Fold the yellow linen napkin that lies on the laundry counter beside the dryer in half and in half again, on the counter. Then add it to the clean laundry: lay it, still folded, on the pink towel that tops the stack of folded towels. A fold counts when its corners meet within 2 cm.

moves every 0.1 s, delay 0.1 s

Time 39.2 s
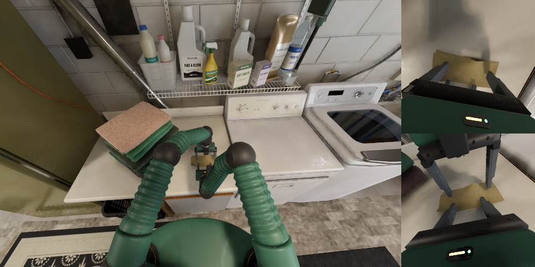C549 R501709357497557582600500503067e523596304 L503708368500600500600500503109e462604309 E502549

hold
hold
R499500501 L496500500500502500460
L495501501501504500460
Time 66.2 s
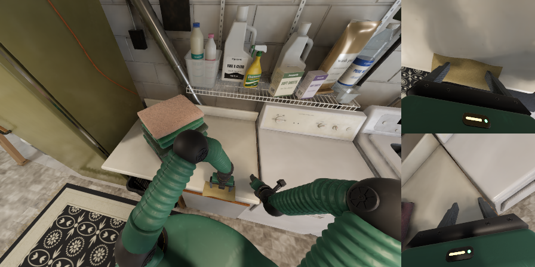C549 R587688311526574562571529436056e570562252 L538712314500600500594500466100e495577303 E527549

E657502
E655502
E644502
E625502
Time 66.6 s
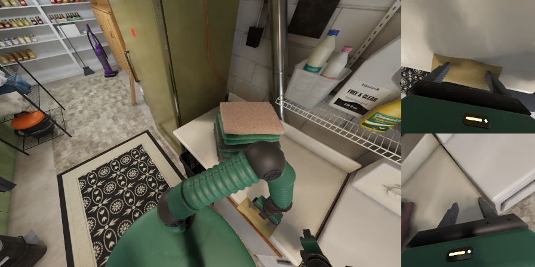C549 R620688239559574532515529405056e569562202 L583712272500600500552500415100e542577289 E565550

E598501
E565501
hold
hold
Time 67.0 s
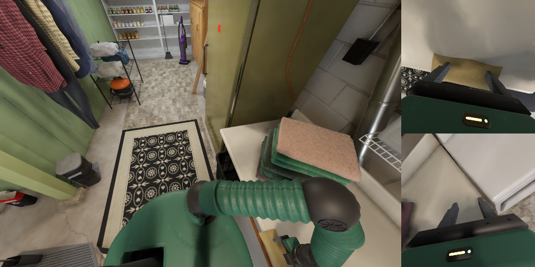C549 R616688197566574510482529406056e556562180 L593712241500600500520500402100e560577270 E585550

hold
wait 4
E493500
E474499
E446499
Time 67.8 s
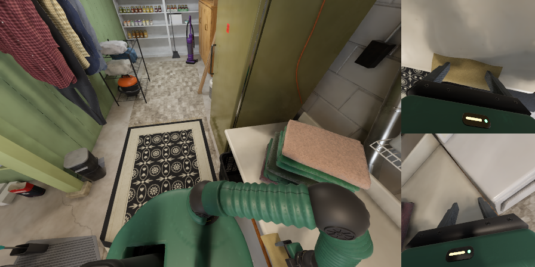C549 R616688197566574510482529406056e556562180 L593712240500600500520500402100e561577270 E585550

E414499
E384499
E362498
E347498
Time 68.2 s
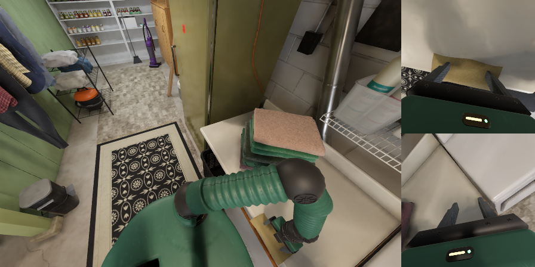C549 R619688242558574534518529406056e570562205 L582712274500600500555500416100e541577290 E563550

E343498
E348498
E363498
E387499
